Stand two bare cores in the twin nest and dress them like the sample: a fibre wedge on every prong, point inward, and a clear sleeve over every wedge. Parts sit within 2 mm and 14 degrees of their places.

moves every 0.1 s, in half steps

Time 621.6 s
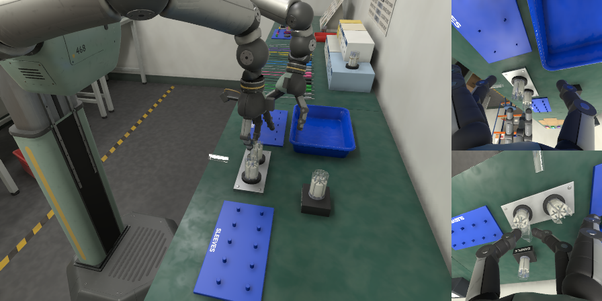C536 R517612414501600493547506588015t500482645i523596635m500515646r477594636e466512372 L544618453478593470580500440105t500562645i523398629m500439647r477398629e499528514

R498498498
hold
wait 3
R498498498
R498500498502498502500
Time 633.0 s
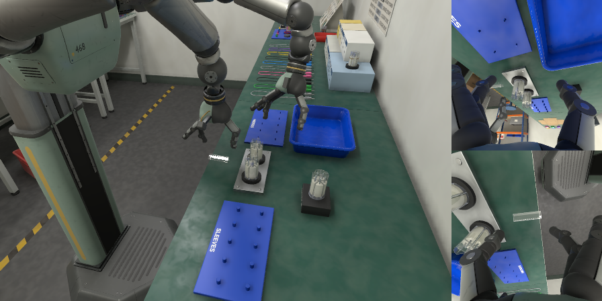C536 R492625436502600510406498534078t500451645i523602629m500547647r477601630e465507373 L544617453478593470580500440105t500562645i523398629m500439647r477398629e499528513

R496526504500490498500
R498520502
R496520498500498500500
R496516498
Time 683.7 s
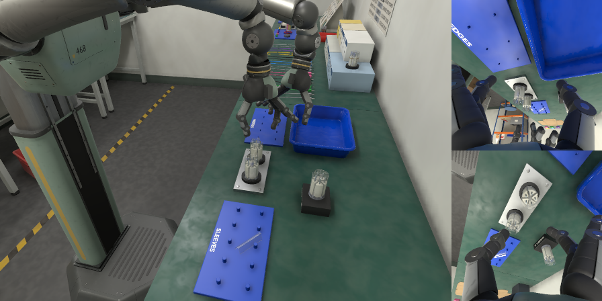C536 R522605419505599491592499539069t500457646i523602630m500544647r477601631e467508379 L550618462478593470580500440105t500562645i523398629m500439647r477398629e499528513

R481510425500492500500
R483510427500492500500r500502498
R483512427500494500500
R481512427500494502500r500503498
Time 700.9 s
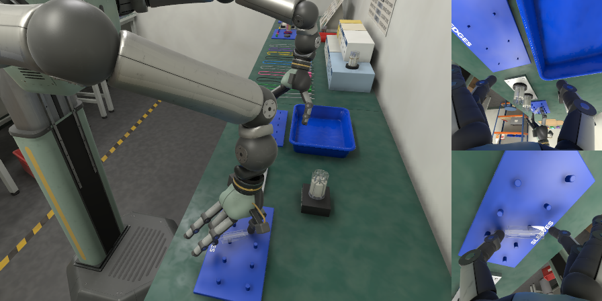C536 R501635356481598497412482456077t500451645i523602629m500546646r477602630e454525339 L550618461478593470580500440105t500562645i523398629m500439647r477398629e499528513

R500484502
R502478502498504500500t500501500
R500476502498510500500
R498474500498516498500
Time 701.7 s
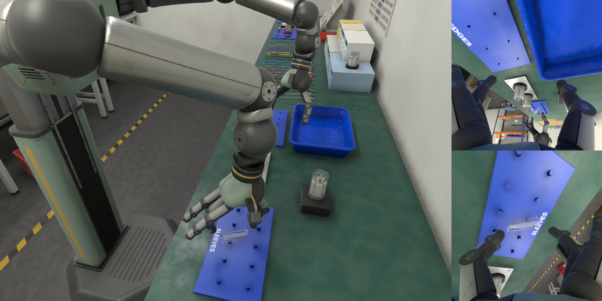C536 R502627355483598498404483479076t500452645i523602629m500546646r477602630e451521336 L550618461478593470580500440105t500562645i523398629m500439647r477398629e499528513

R488488496494538496500
R488488498496538496500
R488490500496538496500
R488494500498536494500
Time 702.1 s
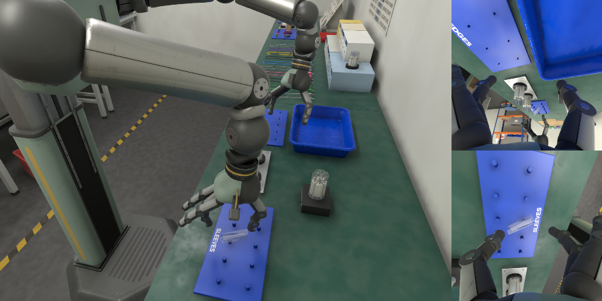C536 R500625355485599499401485508076t500452645i523602629m500546646r477602630e447521332 L550618461478593470580500440105t500562645i523398629m500439647r477398629e499528513

R488496498500536494500
R490494498500536494500
R490494500500536494500
R488496500500536492500
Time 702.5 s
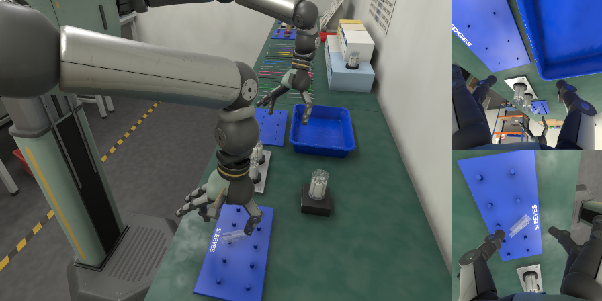C536 R498624355489599501406489532076t500452645i523602629m500546646r477602629e442523326 L550618461478593470580500440105t500562645i523398629m500439647r477398629e499528513

R488496500500538492500
R488496500500538494500
R488496502500536494500e484502487
R490496502500536492500
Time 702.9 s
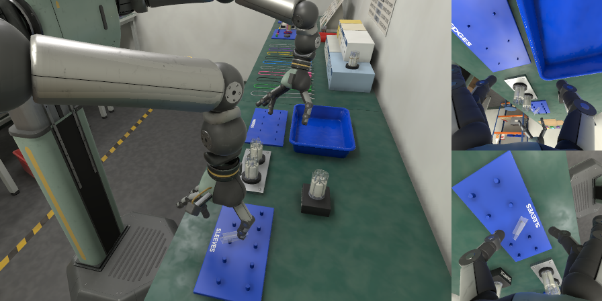C536 R496624355496600503420495560076t500452645i523602629m500546646r477602629e437524322 L550618461478593470580500440105t500562645i523398629m500439647r477398629e499528513

R492496500500536492500
R490500500504538494500
R492500498506536494500
R494498498508536492500
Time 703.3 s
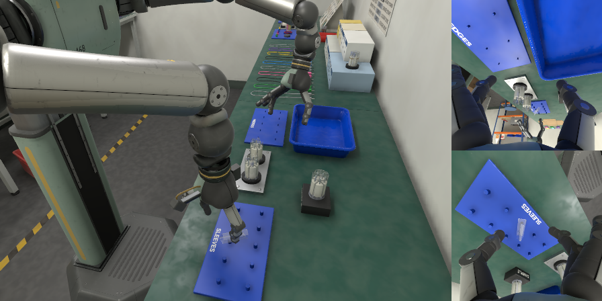C536 R495624355502600505437497578076t500452645i523602629m500546646r477602629e431526317 L550618461478593470580500440105t500562645i523398629m500439647r477398629e499528513

R492496498508536492500
R490496498508536492500
R492498500508536492500
R492498500508536492500
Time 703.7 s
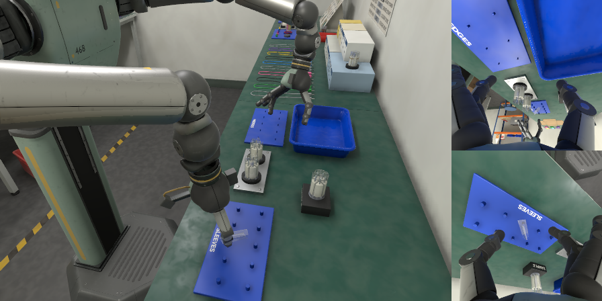C536 R494623354511599510464495593076t500452645i523602629m500546646r477602629e424529313 L550618461478593470580500440105t500562645i523398629m500439647r477398629e499528513

R494498500508536492500
R492498498508536492500e474504487
R492496498508536492500
R492498498508536492500
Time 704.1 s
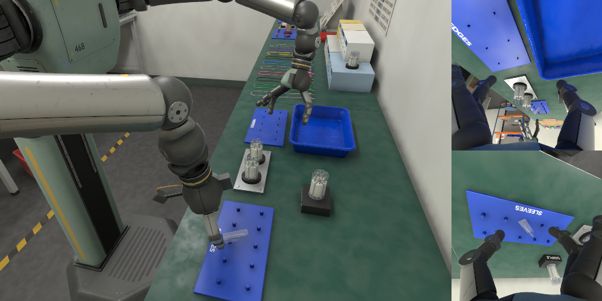C536 R493623353520597511491491599076t500452645i523602629m500546646r477602629e417530310 L550617461478593470580500440105t500562645i523398629m500439647r477398629e499527512

R492500500508532492500
R494498500506520496500
hold
hold
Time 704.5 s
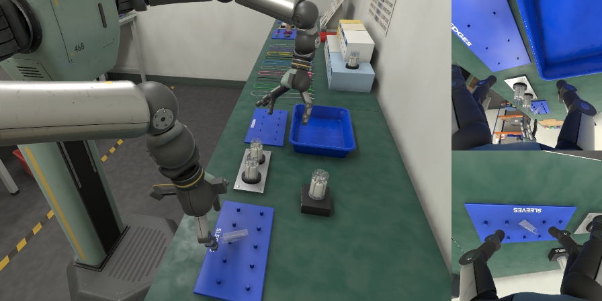C536 R492623353525596512506487599076t500452645i523602629m500546646r477602629e413531308 L550618461478593470580500440105t500562645i523398629m500439647r477398629e499527512

R496498500506512496500t500501500m500498500
R494500500514526494500t500505500m500495500
R492500498518532493500t500508500m500491500
R492500496518532493500t500511500m500489500
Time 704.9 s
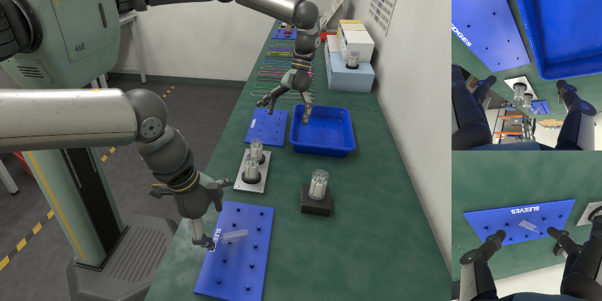C536 R492623353529595514518480596071t500454645i523602629m500543646r477602629e408533306 L550618461478593470580500440105t500562645i523398629m500439647r477398629e500527512

R492500498516532493500t500511500m500488500
R492500500516532493500t500512500m500488500
R494500500518532493500t500511500m500488500
R494500498518530493500t500511500m500489500
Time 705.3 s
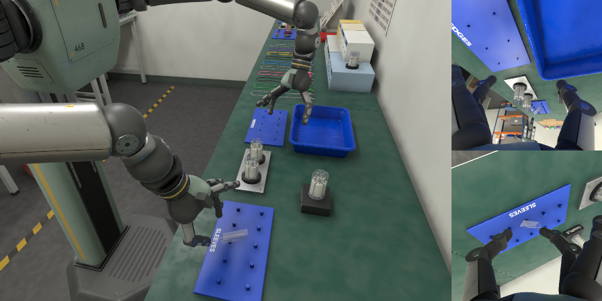C536 R490624352538590519542465584043t500467645i523602629m500528647r477602629e400535305 L550618461478593470580500440105t500562645i523398629m500439647r477398629e500527512

R494498498516530491500t500511500m500495500
R492500500516530493500t500505500m500496500
R492500500518532493500t500505500
R494500500518532493500t500502500i500499501m500495499r500499501
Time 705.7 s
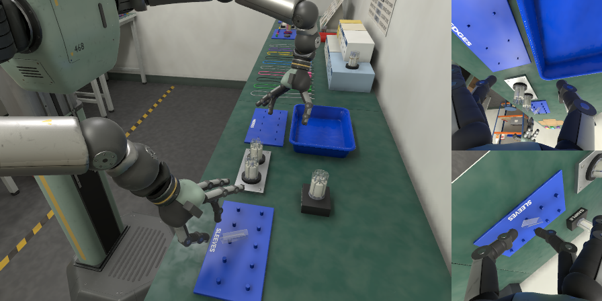C536 R489624351547586520558453566028t500476645i523602629m500521647r477602629e392537304 L550618461478593470580500440105t500562645i523398629m500439647r477398629e499527512

R494502500520530493500t500501500i500501500m500499500r500501500
R494502500522526493500t500501500i500500501m500498500
R492502500522526493500i500501500m500501500
R494502500524526493500m500501500
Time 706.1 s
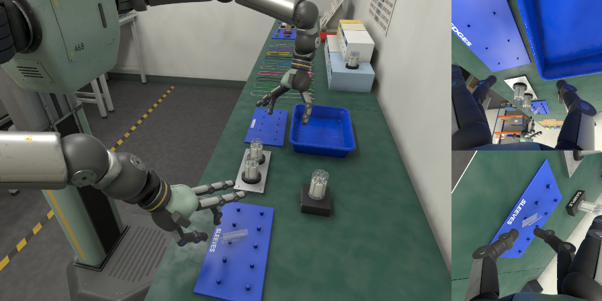C536 R488624351556580522568441544024t500477645i523603629m500519646r477602630e386538303 L550618461478593470580500440105t500562645i523398629m500439647r477398629e500527512

R494502500526524493500
R494502498526524493500r500502498
R494504498526526493500
R494504500526526493500
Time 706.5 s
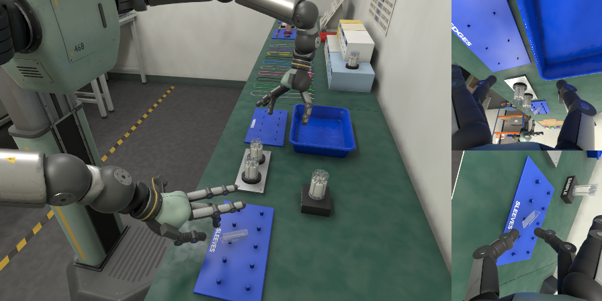C536 R488625350563574525571433522025t500478645i523603629m500520646r477601631e380538303 L550618461478593470580500440105t500562645i523398629m500439647r477398629e499527512

R492502500526524493500
R492502500526524493500
R494504500526526493500
R496506500526524493500
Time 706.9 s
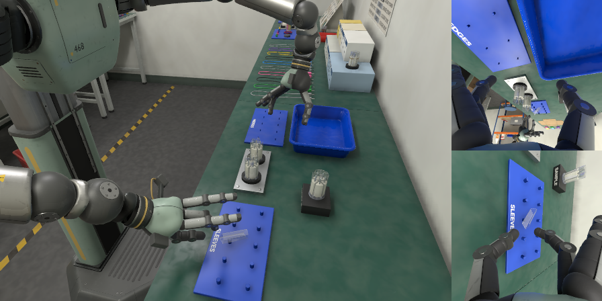C536 R487626350571566526569428494025t500478645i523603629m500520646r477601631e376539304 L550618461478593470580500440105t500562645i523398629m500439647r477398629e500527512

R498506498526522493500
R500508498528520493500
R502508498530518493500
R502510500532518493500
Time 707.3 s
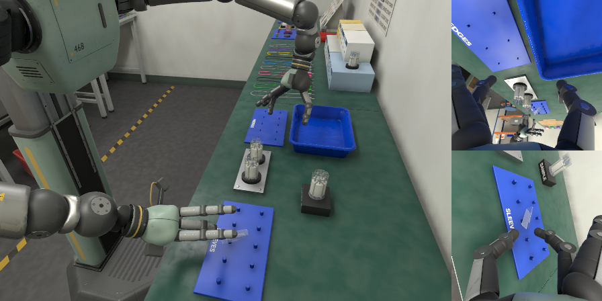C536 R487628349578556527562430465025t500478645i523603629m500520646r477601631e376541304 L550618461478593470580500440105t500562645i523398629m500439647r477398629e500527512

R502510500532518493500
R502510500530518493500e518514501
R502510500528516493500
R504510502524514493500
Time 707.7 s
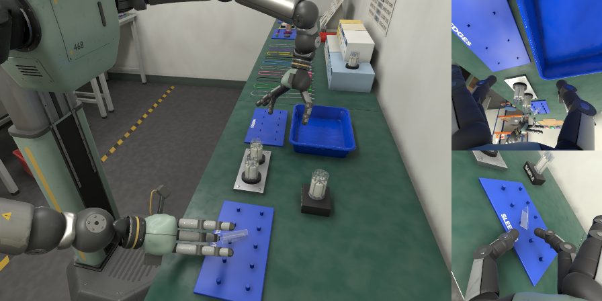C536 R488631349585545528552438442025t500478645i523603629m500520646r477601631e379544304 L550617461478593470580500440105t500562645i523398629m500439647r477398629e500527512

R502512506520510495500
R502508506516508497500
R502504504
R500500502502502500500
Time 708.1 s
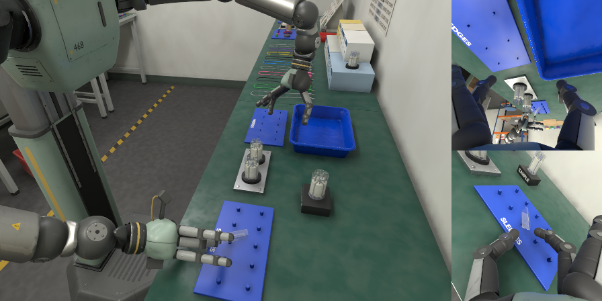C536 R488633349587541528548444432025t500478645i523603629m500520646r477601631e381547305 L550618461478593470580500440105t500562645i523398629m500439647r477398629e500527512

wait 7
R500498502
hold
hold
hold
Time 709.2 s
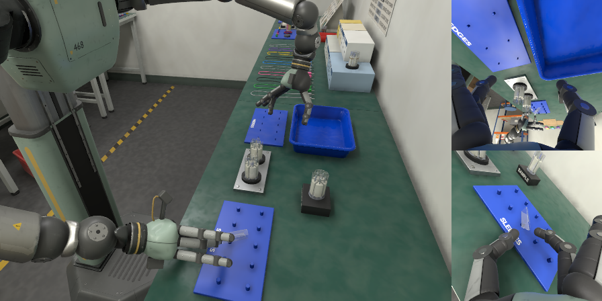C536 R489633349587541528548445432025t500478645i523603629m500520646r477601631e381547305 L550618461478593470580500440105t500562645i523398629m500439647r477398629e500527512

R506500506500498500500e502512500
R512502508
R512504508498498500500
R514500505498498500500
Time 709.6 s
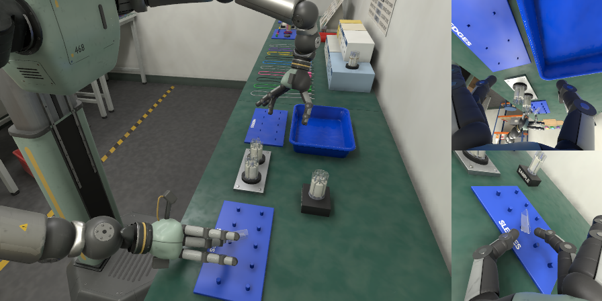C536 R491634350587541529549444433025t500478645i523603629m500520646r477601631e382549305 L550617461478593470580500440105t500562645i523398629m500439647r477398629e499528512

R510502506
R508502506500498500500
R506502506
R506502508
